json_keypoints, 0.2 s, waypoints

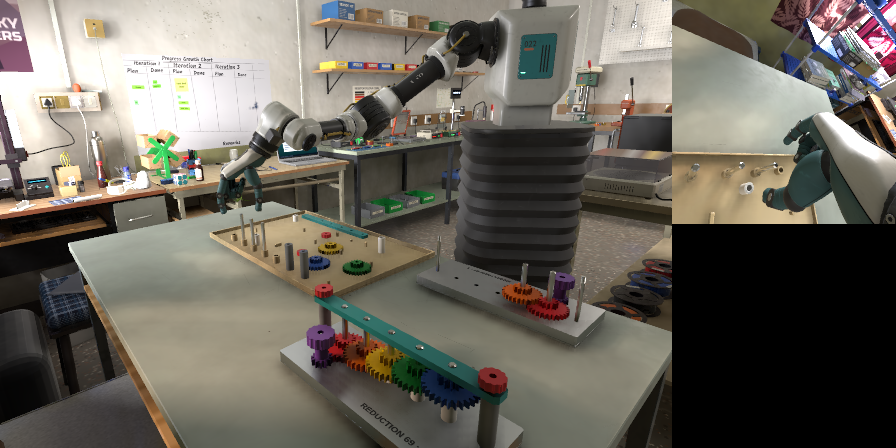R 414 -718 921, 0 0 -100, 36 -93 0, 43, tips 15 7 125, 15 87 126, 6 43 74, -10 40 66, -21 39 60. Base. Camera 1281 -322 1160, -94 -18 -30, -18 98 -3
{"arm": {"points": [414.3, -717.3, 1040.8, 402.8, -687.9, 920.8, 425.5, -747.1, 920.8], "thumb": [14.9, 7.1, 124.6], "index": [14.8, 87.3, 125.6], "middle": [6.3, 43.4, 74.2], "ring": [-9.8, 40.0, 66.3], "little": [-21.1, 38.8, 59.9]}, "base": [0.0, 0.0, 0.000]}

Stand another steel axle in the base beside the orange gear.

{"arm": {"points": [414.2, -717.2, 1028.8, 405.4, -694.8, 908.7, 422.9, -740.3, 908.9], "thumb": [14.9, 18.5, 124.6], "index": [14.8, 75.9, 125.5], "middle": [6.3, 43.3, 74.1], "ring": [-9.9, 40.1, 66.3], "little": [-20.9, 38.7, 59.9]}, "base": [0.0, 0.2, 0.001]}
